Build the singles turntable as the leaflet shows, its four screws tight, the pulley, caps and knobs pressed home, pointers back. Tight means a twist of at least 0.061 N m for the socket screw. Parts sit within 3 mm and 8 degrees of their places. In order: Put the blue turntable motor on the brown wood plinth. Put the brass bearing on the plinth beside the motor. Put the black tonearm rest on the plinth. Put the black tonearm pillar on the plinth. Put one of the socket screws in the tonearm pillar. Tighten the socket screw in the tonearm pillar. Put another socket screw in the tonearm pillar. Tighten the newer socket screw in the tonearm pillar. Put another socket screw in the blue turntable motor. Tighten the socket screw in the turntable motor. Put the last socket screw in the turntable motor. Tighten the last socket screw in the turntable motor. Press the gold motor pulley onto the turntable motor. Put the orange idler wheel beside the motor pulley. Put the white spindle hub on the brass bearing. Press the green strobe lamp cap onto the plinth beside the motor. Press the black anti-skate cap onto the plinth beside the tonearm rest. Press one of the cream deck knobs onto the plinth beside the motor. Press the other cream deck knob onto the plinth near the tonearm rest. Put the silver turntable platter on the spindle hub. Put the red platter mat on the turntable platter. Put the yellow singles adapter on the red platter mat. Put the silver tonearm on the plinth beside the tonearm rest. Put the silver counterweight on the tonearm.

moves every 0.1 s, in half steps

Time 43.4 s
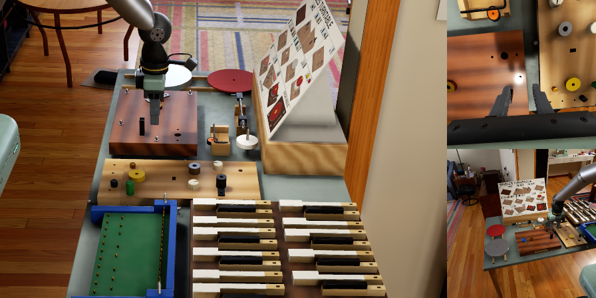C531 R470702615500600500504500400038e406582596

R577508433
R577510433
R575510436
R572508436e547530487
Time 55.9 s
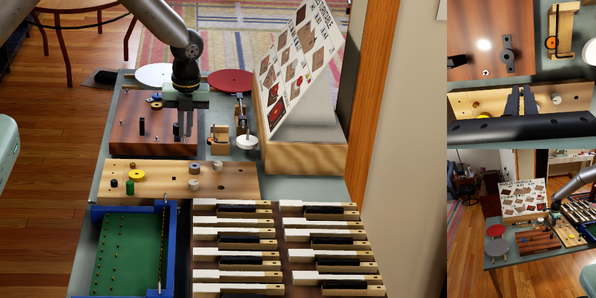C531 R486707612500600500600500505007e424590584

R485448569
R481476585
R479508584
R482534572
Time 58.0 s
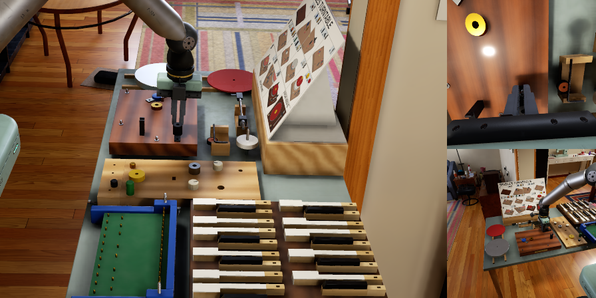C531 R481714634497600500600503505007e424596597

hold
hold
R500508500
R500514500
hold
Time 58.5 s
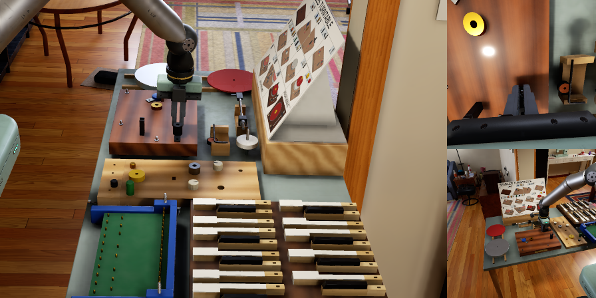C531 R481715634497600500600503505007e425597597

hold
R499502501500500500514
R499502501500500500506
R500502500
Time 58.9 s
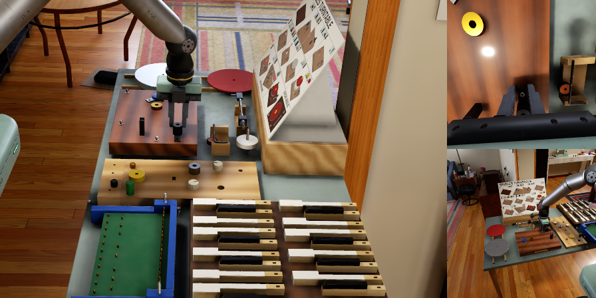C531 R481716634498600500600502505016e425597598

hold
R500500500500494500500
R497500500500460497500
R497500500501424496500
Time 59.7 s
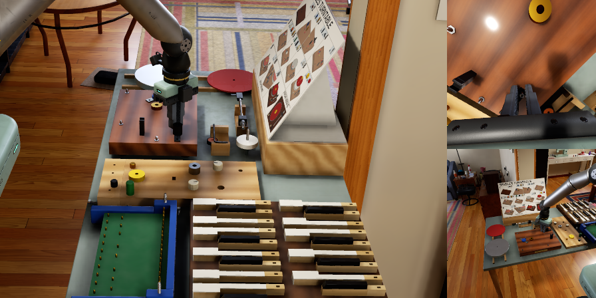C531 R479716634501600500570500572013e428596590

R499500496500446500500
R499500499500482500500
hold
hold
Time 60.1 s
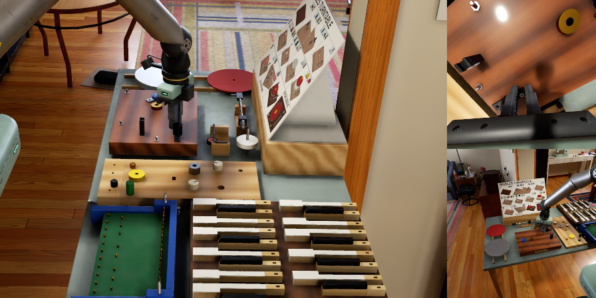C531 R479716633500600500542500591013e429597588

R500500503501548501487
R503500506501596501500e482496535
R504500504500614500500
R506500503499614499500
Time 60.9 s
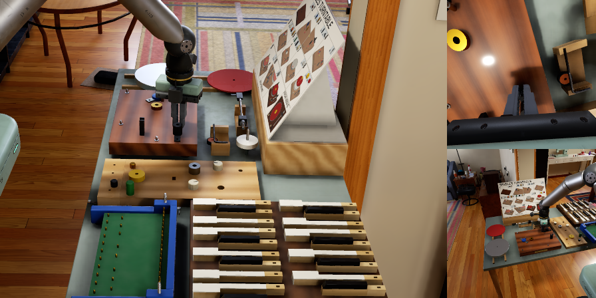C531 R482716634500600500595500470007e423597601

R506498494499614501500
R504498493500606500500
R503498494500564500500
R500498497500522500500
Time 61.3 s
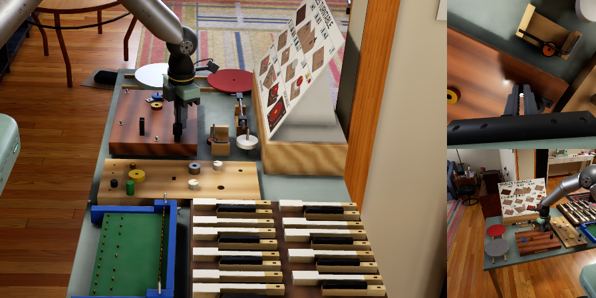C531 R483716633500600500552500415007e420597606

hold
hold
R497498500497452500514e503500494
R496498504497402500506
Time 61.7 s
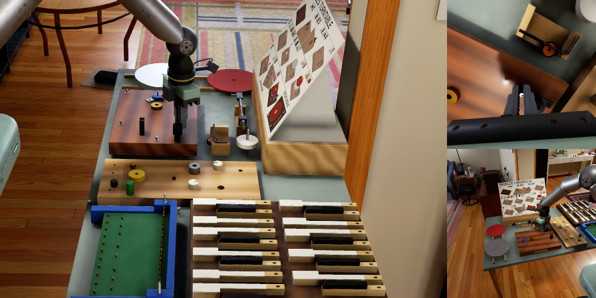C531 R482716634500600500562500422007e420597606

R493498504500386500500
R492500503501386501500
R492500500500386500500
R494500500500386500500
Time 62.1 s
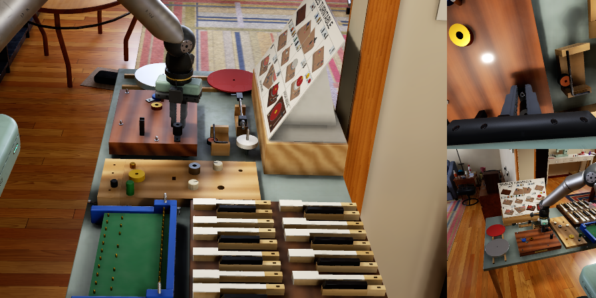C531 R481716634500600500600500497013e424596598

R494500500500386500500e515498470
R494500497500386500500
R494500497500386500500
R497500494500394500500
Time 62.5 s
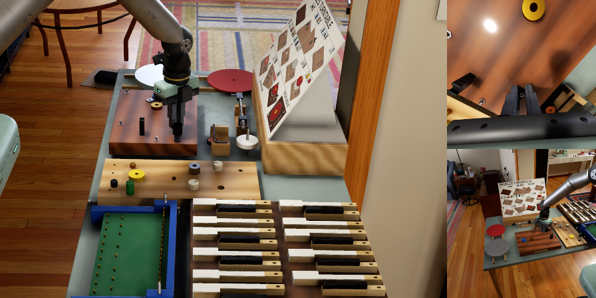C531 R480716634500600500575500567013e428596591

R497500497500434500500
hold
hold
hold
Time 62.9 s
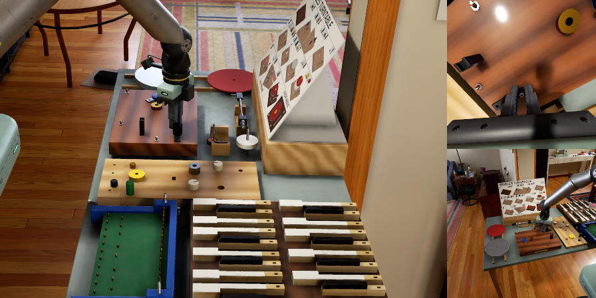C531 R479716633500600500543500591013e429596588

R501500501500548500487
R504500504500596500500
R504500507500612500500
R506500506500614500500
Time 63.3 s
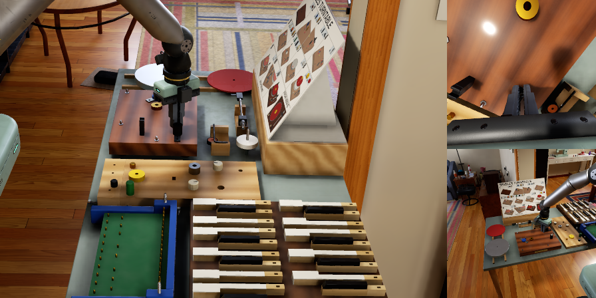C531 R480716634500600500585500553007e427596593

R506500503500614500500e479500541
R506500503500614500500
R506500500500612500500
R506498500500612500500
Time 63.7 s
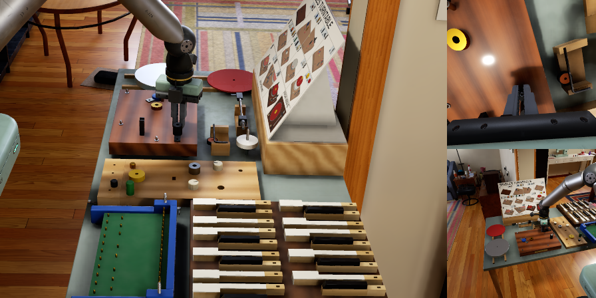C531 R481716634500600500595500469007e423597601

R506498497500614500500
R506498497500606500500
R501498499500566500500
hold
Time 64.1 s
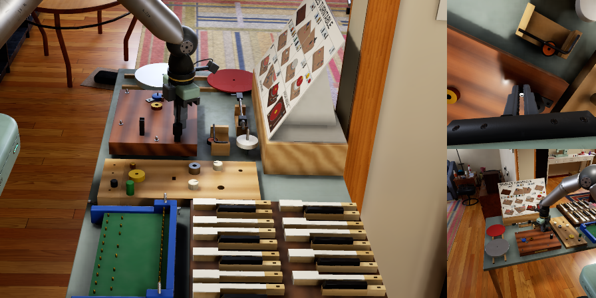C531 R482716633500600500552500415007e420598606

hold
hold
R499498504500450500514
R497498506500402500505e513496476
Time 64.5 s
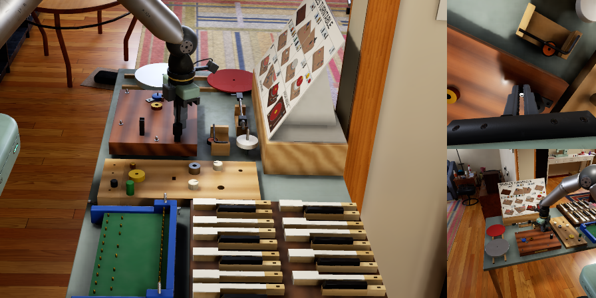C531 R482716633500600499562500422009e420597606

R494498506500386500500
R493500501500386500500
R494500500501386501500
R493500499501386501500
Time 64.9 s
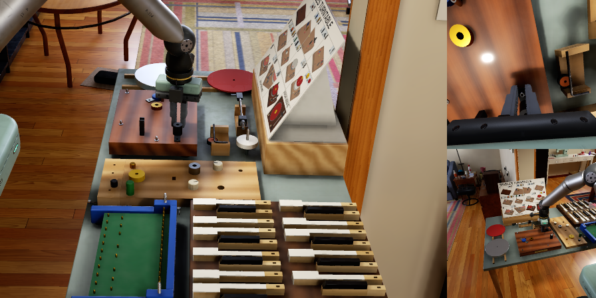C531 R481716634500600500600500497012e424596598

R493500499500388500500
R493500496500388500500e514498472
R494502494500386500500
R494500494500394500500
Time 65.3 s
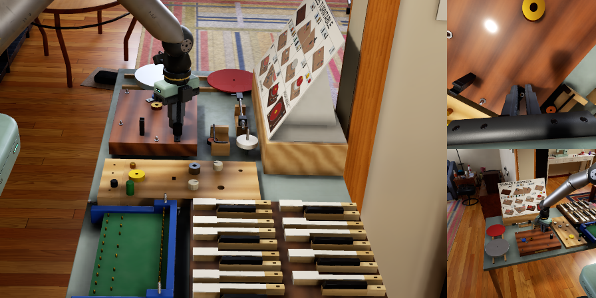C531 R479716634500600500567500574012e428596591

R497500497500436500500
R499500499500478500500
hold
R500500500
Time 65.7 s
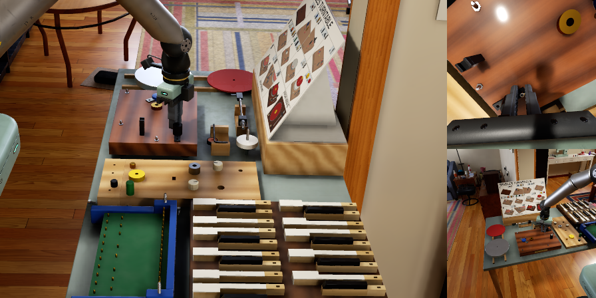C531 R479716633500600500542500591012e429596588

R501500501500508500488
R503502503500548500500
R504502504500592500500
R507502504500612500500
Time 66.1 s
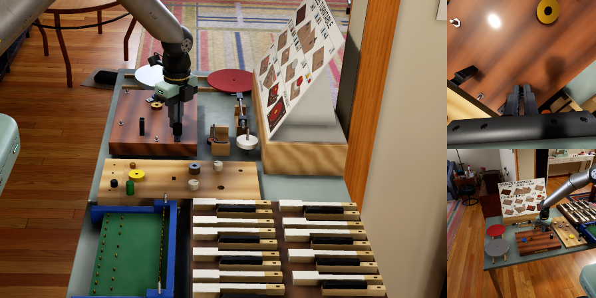C531 R479716634500600500572500570007e428596591

R507502504500614500500
R509502503500614500500
R507502501500614500500
R507500499499612499500e478504540
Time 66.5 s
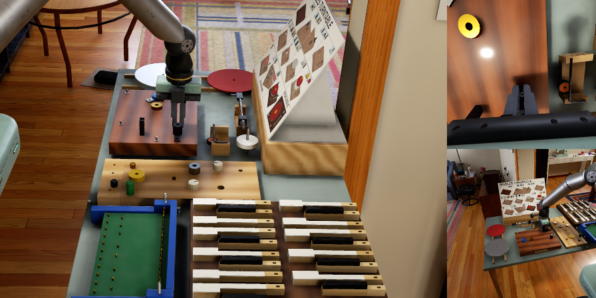C531 R481716634500600500600500490007e424597599

R507500499499612499500
R507500496500614500500
R506500494500606500500
R503500497499564499500
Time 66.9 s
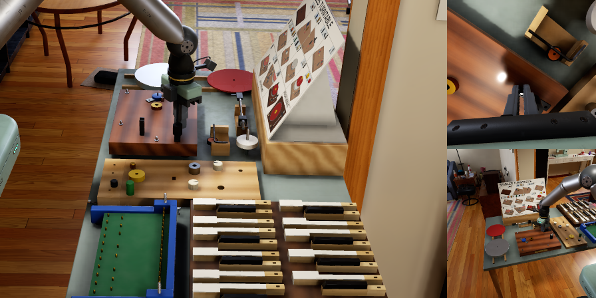C531 R482716634499600500566501425007e420598606

R501500499499522499500
hold
hold
R499500501500450500515
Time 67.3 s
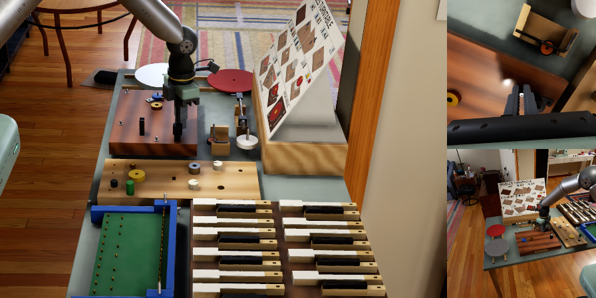C531 R483716633500600500551500414007e419598607

R496500504500402500506
R494500503500388500500e517494472
R493500504500388500500
R492500503500386500500
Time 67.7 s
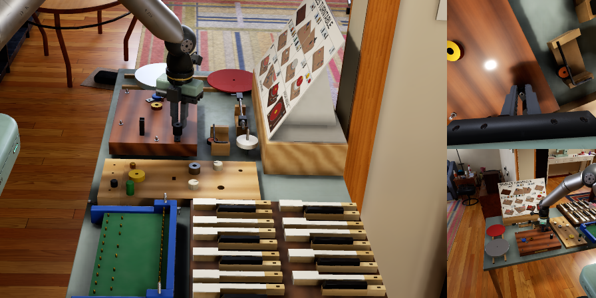C531 R481716634500600500597500475013e423596601

R493500499500386500500
R493500499500386500500
R493500499500388500500
R494500497500386500500e515502467
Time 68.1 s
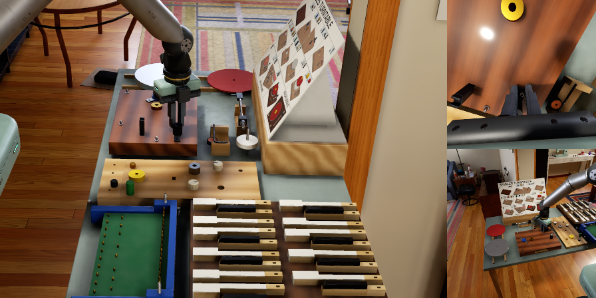C531 R480716634501600500581500558013e427596592

R496500496500394500500
R497500497500436500500
R500500497500478500500
hold
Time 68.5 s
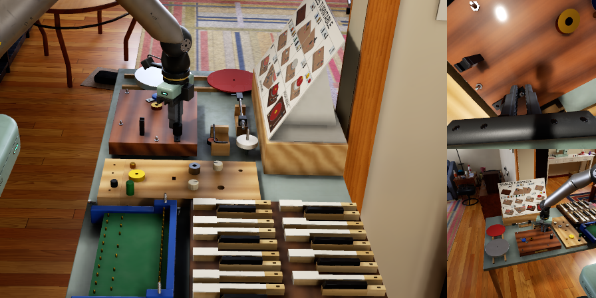C531 R479715633501600500542500591013e429596588

hold
R501500504501550501487
R503500506501598501500
R506500506500612500500
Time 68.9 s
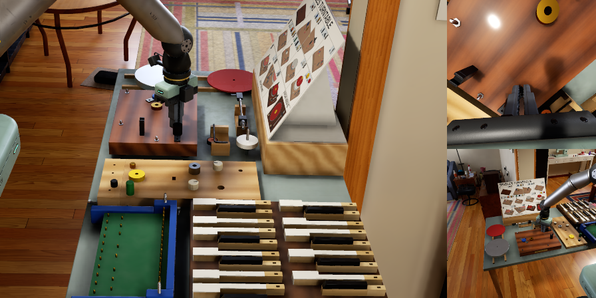C531 R480716634500600500572500570007e428596591

R507500504500614500500
R507500501500614500500e479500541
R507500501500612500500
R507500499500612500500
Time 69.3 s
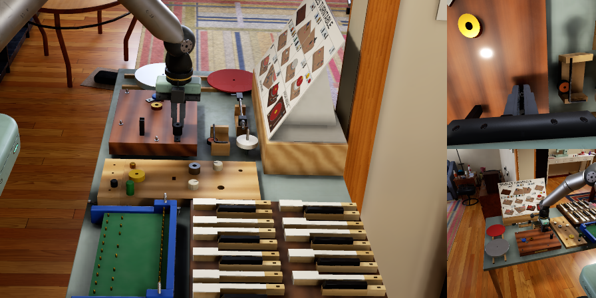C531 R481716634500600500600500491007e424596599

R507500499500614500500
R506500497499614501500
R504500496500604500500
R503500497499564499500
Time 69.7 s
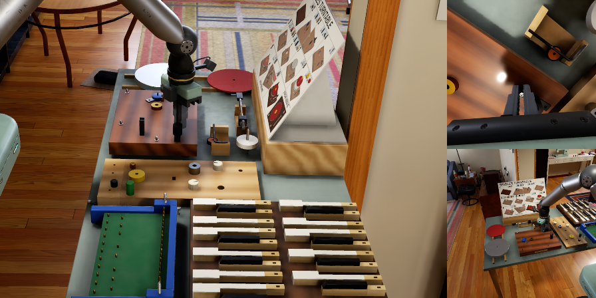C531 R482716633500600500559500419007e420597606

R501500499500522500500
hold
R500500500500500500500
hold
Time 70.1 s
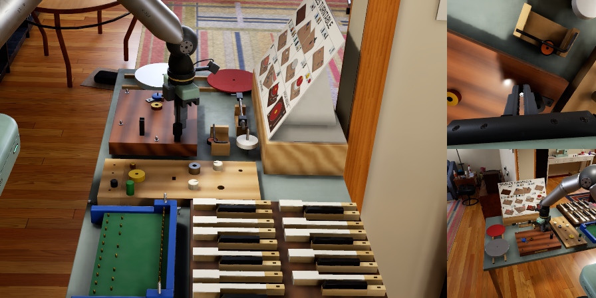C531 R482716633500600500551500414007e420598607

R500500500500492500514
R497500503500452500506
R496500504500408500500
R494500503500390500500e514496474
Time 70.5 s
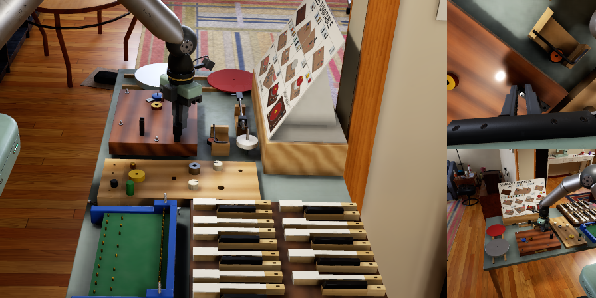C531 R482716634500600500578500437013e421597603

R493500501500386500500
R493500501500386500500
R494500500500388500500
R493500499500388500500
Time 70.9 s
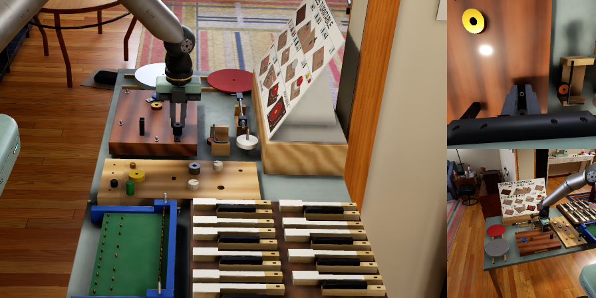C531 R481716634500600500600500508013e425596597

R494500497500386500500
R496500496500386500500
R496500496500394500500
R497500497500436500500
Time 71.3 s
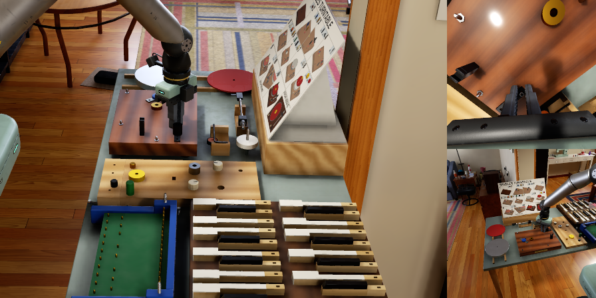C531 R479715633500600500551500586013e429596589

R499502499500478500500
hold
hold
R501500501500550500487e489498520
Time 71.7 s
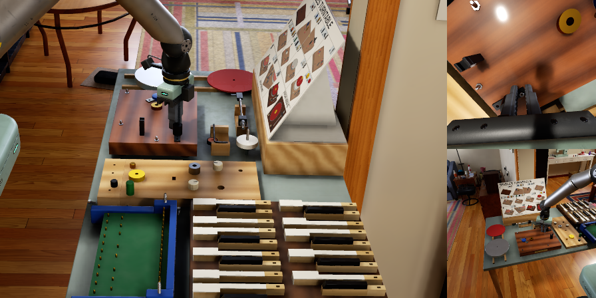C531 R479716633500600500542500591013e430597588

R504500504500598500500
R506498506500612500500
R506498506500612500500
R507498504500614500500
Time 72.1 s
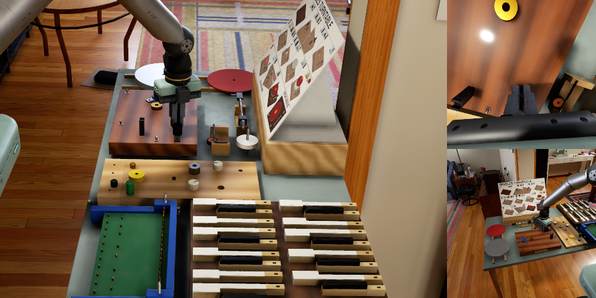C531 R480716634500600499594500534007e426596595

R509500503501614499500e479502538
R507500501501612499500e478502540
R507500499500614500500
R507500499500614500500
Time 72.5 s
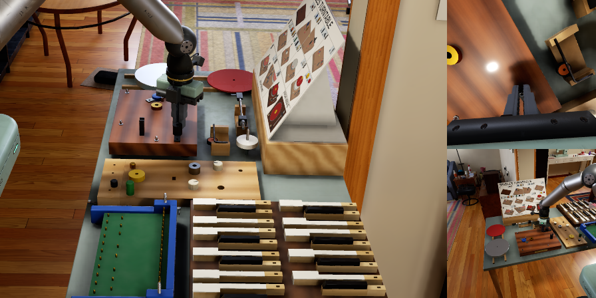C531 R482716634500600500586500450007e422597603

R506500497499604499500
R504500499499564499500
R503500500500522500500
hold
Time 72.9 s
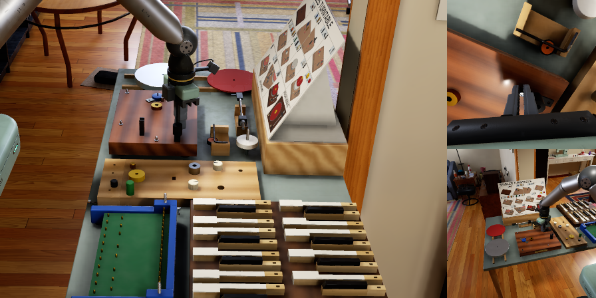C531 R482716633499600500551500414007e419598607

R501500501501500499500
hold
hold
R500500503500450500515
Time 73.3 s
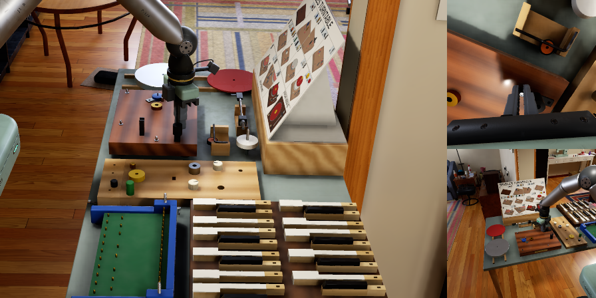C531 R482716633500600500550500414007e419598607

R497500506500402500506
R496500504500386500500
R493500501500386500500
R494500500500386500500
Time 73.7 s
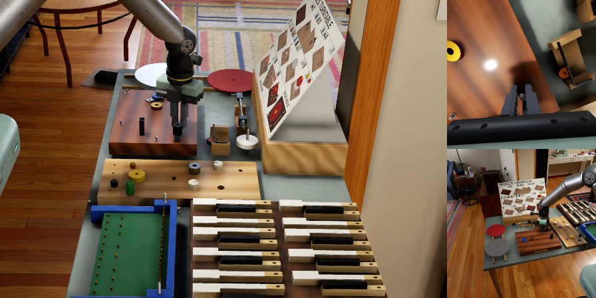C531 R481716634500600500597500476013e423597600

R493500499500386500500e515496470
R493500499500388500500
R493500499500388500500
R496500496500386500500
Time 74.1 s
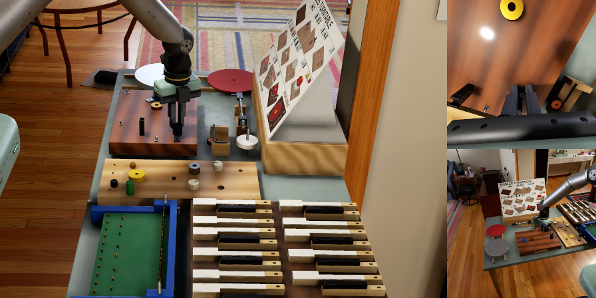C531 R480716634500600500581500558013e427596593

R496500496500394500500
R499500496501436501500
R499500499501478501500
hold
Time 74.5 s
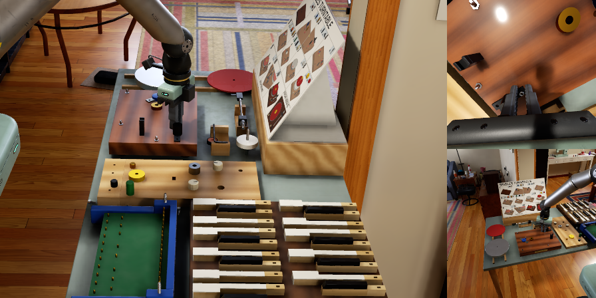C531 R479716633500600500543500590013e430597587

R500500500
R501500499500510500487
R501500501500550500500
R503500506500592500500
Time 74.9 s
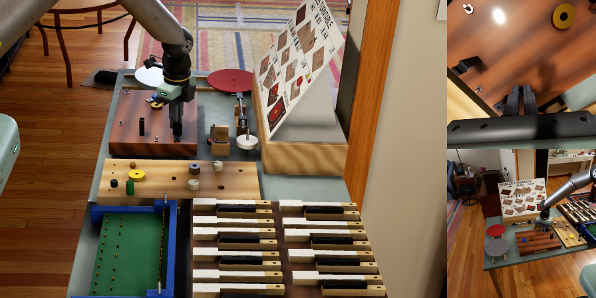C531 R480716633500600500556500583007e429596589

R504500507500610500500e476498544
R504500507500612500500
R506500506500612500500
R507500504500614500500
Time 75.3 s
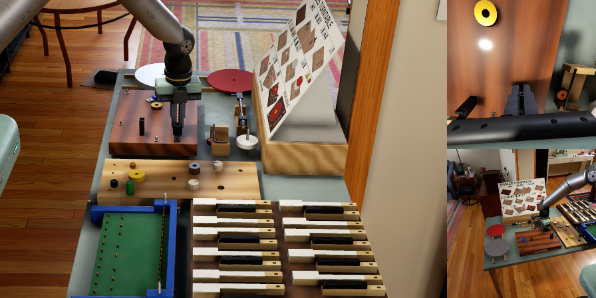C531 R481716634500600500599500513007e425596597

R507500501500614500500
R508500500500612500500
R508500500500614500500
R508500497499606499500
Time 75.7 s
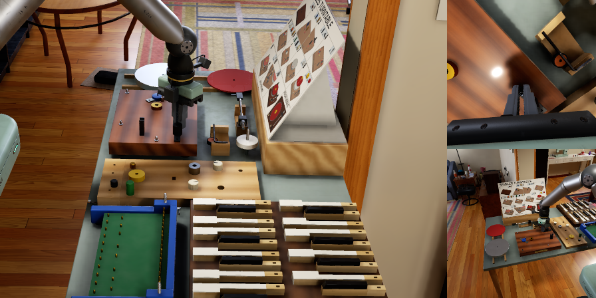C531 R482716633499600500574500432007e421597604

R507498499500564497500
R504498501501522499500
hold
hold
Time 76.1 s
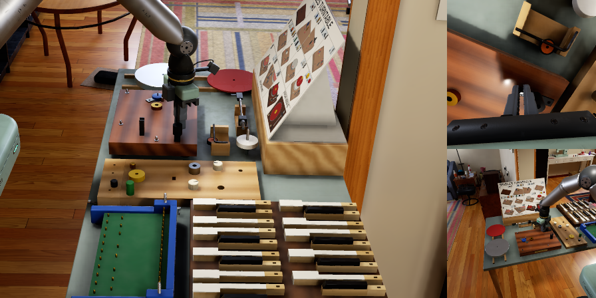C531 R482716633499600500551500414007e420598606

R501498504501450499514
R500498506501402499506e513496479
R497500506500386500500
R493500504500386500500
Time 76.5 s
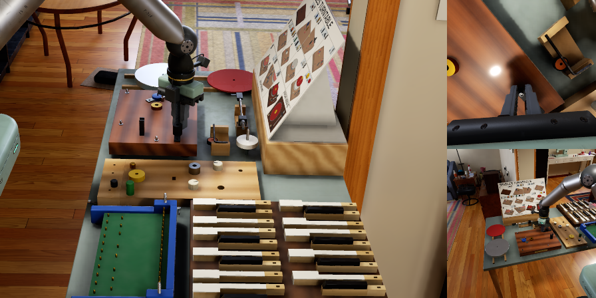C531 R482716634500600500584500446013e422597603

R494500500500386500500
R494500500500388500500
R492500500500388500500
R491500497501386499500
